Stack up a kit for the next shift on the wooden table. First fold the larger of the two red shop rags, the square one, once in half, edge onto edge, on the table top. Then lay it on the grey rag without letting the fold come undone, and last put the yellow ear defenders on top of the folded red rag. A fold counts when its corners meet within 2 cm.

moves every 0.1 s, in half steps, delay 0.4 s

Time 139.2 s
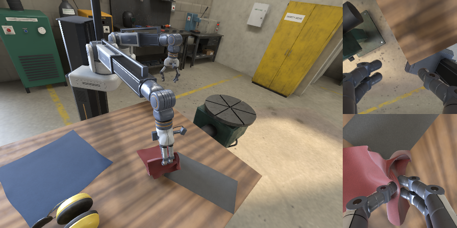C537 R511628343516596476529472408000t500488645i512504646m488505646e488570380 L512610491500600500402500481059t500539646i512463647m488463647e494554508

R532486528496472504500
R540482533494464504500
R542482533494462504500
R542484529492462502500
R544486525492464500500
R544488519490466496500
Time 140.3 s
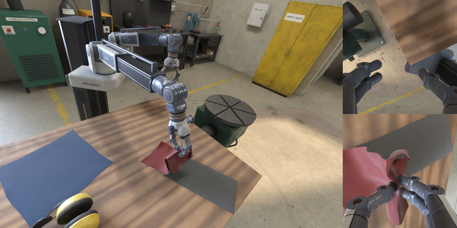C537 R527624352525594475565465433000t500488645i512504646m488505646e496568387 L512610491500600500402500481059t500539646i512463647m488463647e494554508

R524492498490484488500
R508494500
R500496502498498498500
R498496502
hold
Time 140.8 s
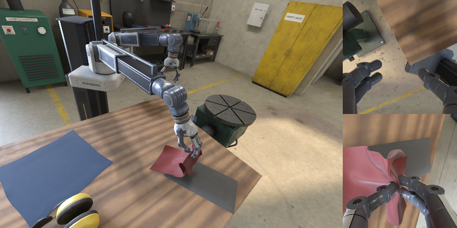C537 R538623351543586473573449454000t500488645i512504646m488505646e496570387 L512610491500600500402500481059t500539646i512463647m488463647e494554508

hold
hold
hold
hold
R510500496494498488500
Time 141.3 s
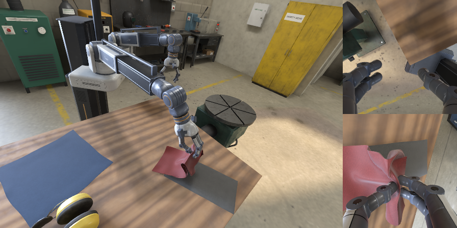C537 R538623350545585473573447456000t500488645i512504646m488505646e496571387 L512610491500600500402500481059t500539646i512463647m488463647e494554508

R522504490488496476500
R524512486484498474500
R522518488486498476500
R520526490488500478500
R518530490488500478500
R518530492488500480500
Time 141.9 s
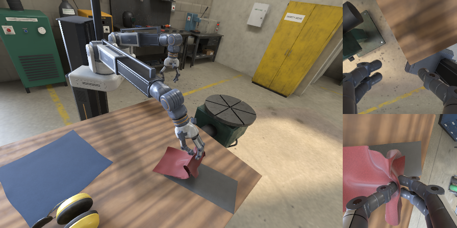C537 R541624349553579469568438460000t500488645i512504646m488505646e494574388 L512610491500600500402500481059t500539646i512463647m488463647e494554508

R516528492490500482500
R516528494492500484500
R514528494492500484500
R514528496492500484500
R514526496492500486500
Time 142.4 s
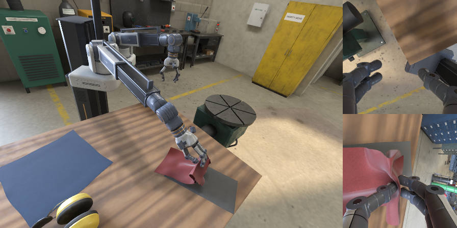C537 R546630346565566462557425467000t500488645i512504646m488505646e492587389 L512610491500600500402500481059t500539646i512463647m488463647e494554508

R510514498
R502504500498500496500
R498496502
hold
hold
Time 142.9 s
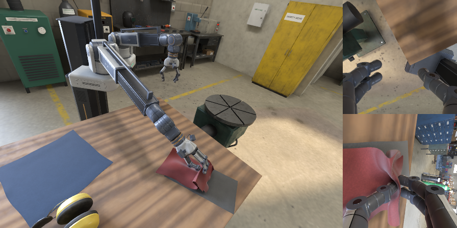C537 R551638343573553457546415473000t500488645i512504646m488505646e492600389 L512610491500600500402500481059t500539646i512463647m488463647e494554508

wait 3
R498500504
R496506506
R496510508
R494510510
R492508512500500502500
R492506512
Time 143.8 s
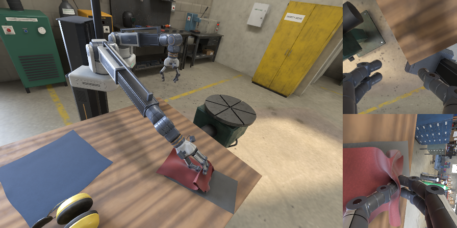C537 R551639343574552457545415473000t500488645i512504646m488505646e492602389 L512610491500600500402500481059t500539646i512463647m488463647e494554508

R492504512500500502500
R492504512
R494502508500500502500
hold
hold
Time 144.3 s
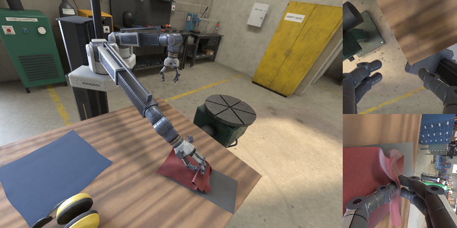C537 R550642345573553457546415473000t500488645i512504646m488505646e491604391 L512610491500600500402500481059t500539646i512463647m488463647e494554508

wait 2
R504494500500500498500
R510494498
R512494496
R512494496498500498500
R512492498
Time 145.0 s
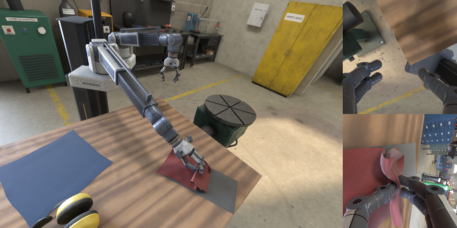C537 R549643347573554457547416473000t500488645i512504646m488505646e490605392 L512610491500600500402500481059t500539646i512463647m488463647e494554508

R514494498498500498500
R514492496
R512494496498500498500
hold
R502496502500500498500
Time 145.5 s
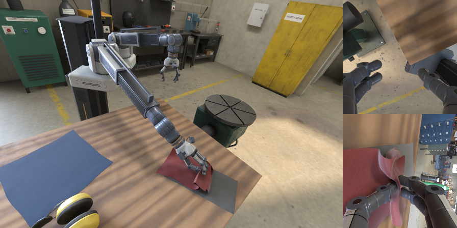C537 R552643345573553457546415474000t500488645i512504646m488505646e493605391 L512610491500600500402500481059t500539646i512463647m488463647e494554508

hold
hold
hold
R492496506500500502500t500522488i500485491m500484491
R484496508t500506496i500502498m500500498
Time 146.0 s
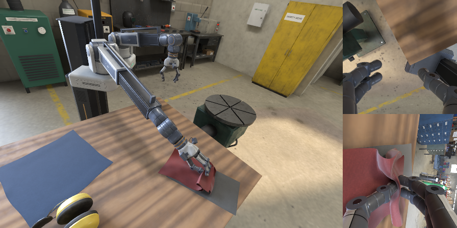C537 R554642344574552457545414474000t500488645i512504646m488505646e495605390 L512610491500600500402500481059t500539646i512463647m488463647e494554508

R482494510502500502500t500486500i500520500m500519500
R484496508502500502500t500479501i500525501m500522501
R488494508t500476502i500527501m500526501
R492496506500500502500t500487501i500516501m500515501
R494494504i500507500m500507500
Ri500501500
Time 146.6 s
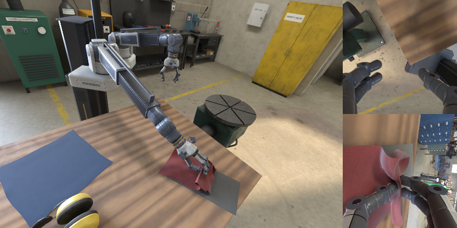C537 R552642345573553457545415473004t500488644i512508645m488509645e493605391 L512610491500600500402500481059t500539646i512463647m488463647e494554508

Rt500501500
R498496504
R496496504
R496494504
R494492504
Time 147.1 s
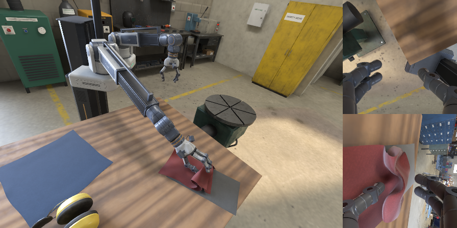C537 R551642346573554458547416473049t500466646i512532647m488532647e492604392 L512610491500600500402500481059t500539646i512463647m488463647e494554508

R490490506502500502500
R484486508502500504500
R480480510502500506500
R476476512504500508500
R474472512506500512500
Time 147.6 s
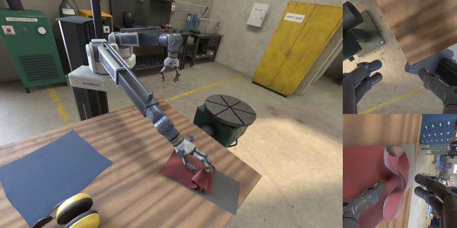C537 R550642346573554458547416473048t500467646i512532647m488532647e491603392 L512610491500600500402500481059t500539646i512463647m488463647e494554508

R472462514510500518500
R468454516514498526500
R466452514514498530500
R468458512510494530500
R478470508498486528500
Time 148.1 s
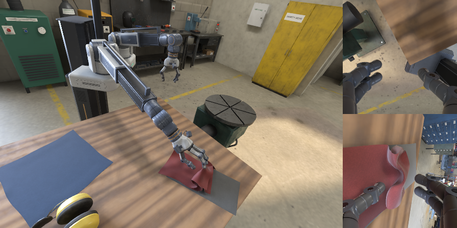C537 R545638349569560460552420470048t500467646i512532647m488532647e489597394 L512610491500600500402500481059t500539646i512463647m488463647e494554508

R486482506488478526500
R492492506484474524500
R492492506482472522500
R492492506484470522500
R490494506484470524500
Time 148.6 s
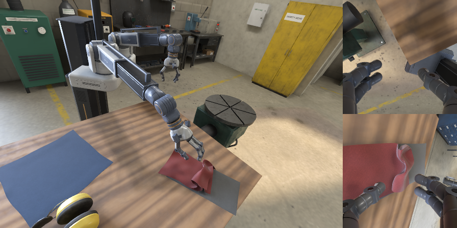C537 R538629352556576468568435465048t500467646i512532647m488532647e490580392 L512610491500600500402500481059t500539646i512463647m488463647e494554508

R492494504484470524500
R490494504486470522500
R490492506486468522500
R490492506486468522500
R492492506488468522500
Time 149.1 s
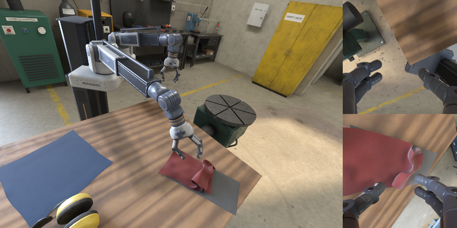C537 R536628353547583469585449492048t500467646i512532647m488532647e493576392 L512610491500600500402500481059t500539646i512463647m488463647e494554508

R492492504490468522500
R492492504490468522500
R490492506488468522500
R490494506490468522500
R490494504490468522500
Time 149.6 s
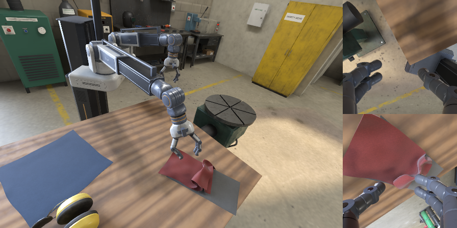C537 R533627354537588471592469525048t500467646i512532647m488532647e496573391 L512610491500600500402500481059t500539646i512463647m488463647e494554508

R492494504492468522500
R492492506494468520500
R494492504496480514500
R496494504498492506500
hold
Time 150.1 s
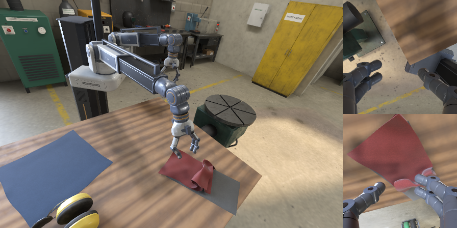C537 R531627354528592473585490552048t500467646i512532647m488532647e499571391 L512610491500600500402500481059t500539646i512463647m488463647e494554508

hold
hold
R498518500500500498500t500492500i500508500m500508500
R498540500502500496500t500484500i500515500m500516500
R498552502504498494500
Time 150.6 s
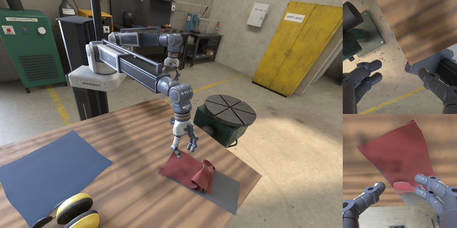C537 R530626355522594474576500564048t500467646i512532647m488532647e501569391 L512610491500600500402500481059t500539646i512463647m488463647e494554508

R498550502504498494500
R498548502i500504500
R498548502502500496500
R498538502
R498530502
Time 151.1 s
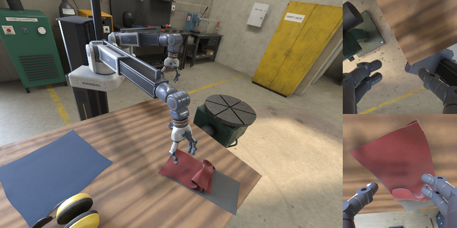C537 R530633355524594475576497565071t500455646i512543647m488544647e500575390 L512610491500600500402500481059t500539646i512463647m488463647e494554508

R498520502
R498516502
R498514502
R498510502
R498504502
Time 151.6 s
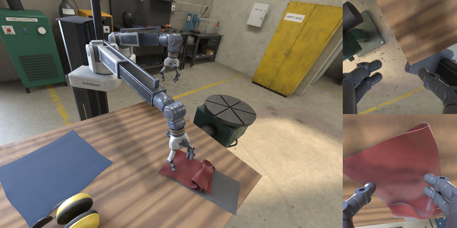C537 R530645355527593477576494565079t500452646i512547647m488547647e498585389 L512610491500600500402500481059t500539646i512463647m488463647e494554508

hold
hold
hold
R494502508504500502500
R486502518508502506500t500499500
R478502528514504512500
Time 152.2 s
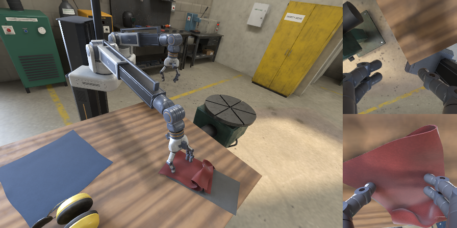C537 R530648355527593477576494565079t500452645i512547647m488547647e498588389 L512610491500600500402500481059t500539646i512463647m488463647e494554508

R475502538518506516500
R471502544520508518500
R469502550522508520500i500501499
R469502554522510520500
R471502554522512518500
R471502556518512514500
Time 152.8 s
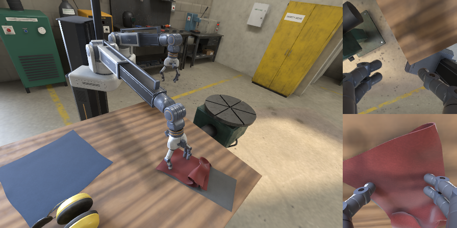C537 R527648359521596482577495564079t500451645i512547647m488547647e499587390 L512610491500600500402500481059t500539646i512463647m488463647e494554508

R473502556512512508500i500500501
R475502558508514504500t500501501
R475502558504516502500
R477502560502518500500
R479504562502520500500
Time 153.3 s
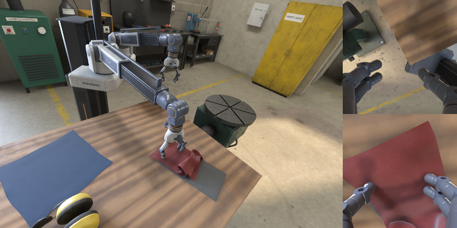C537 R519648372504600498583498555080t500450645i512548646m488547647e501585393 L512610491500600500402500481059t500539646i512463647m488463647e494554508

R481504562502522498500t500502500
R481504562502522498500
R481504564502524498500
R483504564502524500500
R485504564502524500500
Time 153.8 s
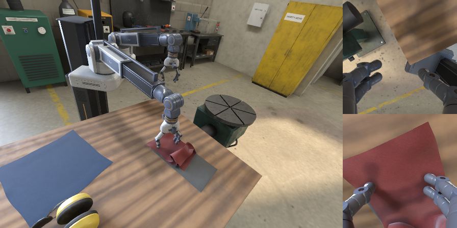C537 R514648386502600500590498543080t500450646i512548647m488547647e496585405 L512610491500600500402500481059t500539646i512463647m488463647e494554508

R485504564502524498500i500499499
R487504564502524498500
R487504564502522498500
R489504564502520498500
R489504564502520498500
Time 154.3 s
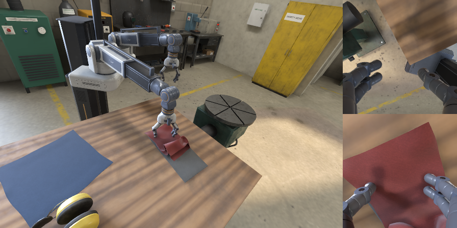C537 R510648401502600500597499525079t500452646i512548647m488548647e491585419 L512610491500600500402500481059t500539646i512463647m488463647e494554508

R491504564502520498500i500500501
R493504564502520498500
R493504564502518498500t500499500
R493504566500518498500
R493504566500518498500
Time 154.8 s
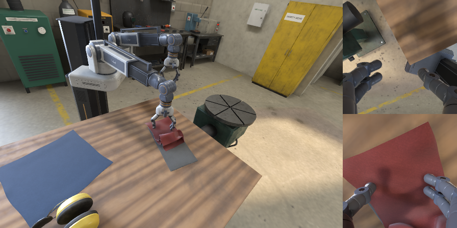C537 R507648415502600499600498508078t500452646i512547646m488548647e487585433 L512610491500600500402500481059t500539646i512463647m488463647e494554508

R493504564502518498500
R495504560502516498500t500501500
R497504554502514498500
R497504544500512498500i500501500
R498504534500508498500
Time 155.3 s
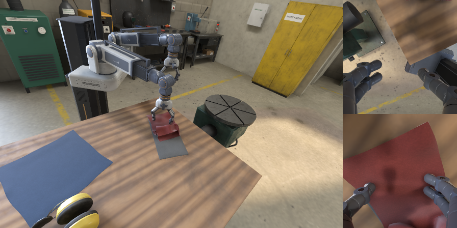C537 R505648432501600499600499491080t500451645i512547647m488548647e485585447 L512610491500600500402500481059t500539646i512463647m488463647e494554508

R498504520t500500501
hold
hold
Ri500499500
hold
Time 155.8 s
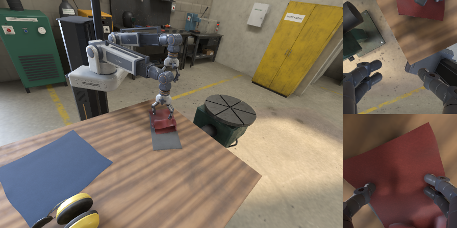C537 R505648443501600499598498480079t500452645i512548647m488548647e483585457 L512610491500600500402500481059t500539646i512463647m488463647e494554508

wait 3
R498482504t500501500i500498500m500498500
R500462502500500500500t500509500i500490500m500490500
R504448496500498500500t500511500i500488500m500488500
R508446488500492502500t500510500i500489500m500489500
R520450472500480502500t500504500i500495500m500495500
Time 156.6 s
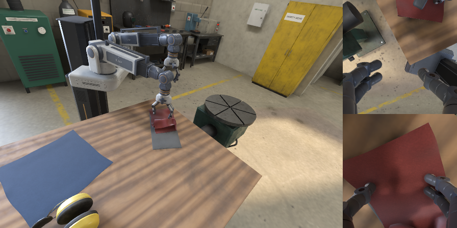C537 R505648444501600499598499480079t500452646i512548647m488548647e483585457 L512610491500600500402500481059t500539646i512463647m488463647e494554508

R531454458500472502500i500499500m500499500
R539456447500466500500t500511498i500491499m500491499
R541458447500466500500t500502500i500498500m500498500
R541462447500470500500t500509499i500493499m500493499
R539468447500476500500t500497500i500503500m500503500
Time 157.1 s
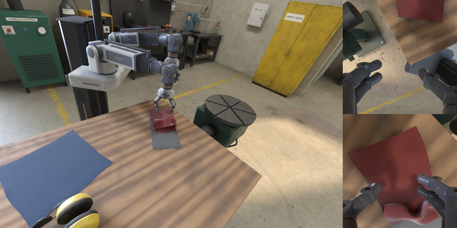C537 R508636440500600499599500489057t500462646i512536647m488536647e486576455 L512610491500600500402500481059t500539646i512463647m488463647e494554508

R537476447500484498500t500497500
R537484449 L498498502
R537490449500498496500
R533492452
R522494470
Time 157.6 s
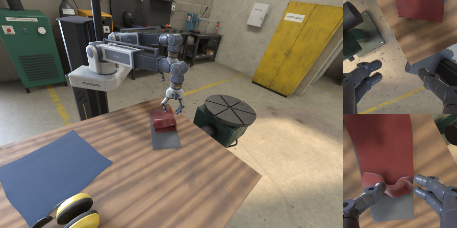C537 R518628426500600500599500514047t500468645i512532646m488532646e497569442 L512610491500600500402500481059t500539646i512463647m488463647e494554508

R508496488
hold
R496498502
hold
hold
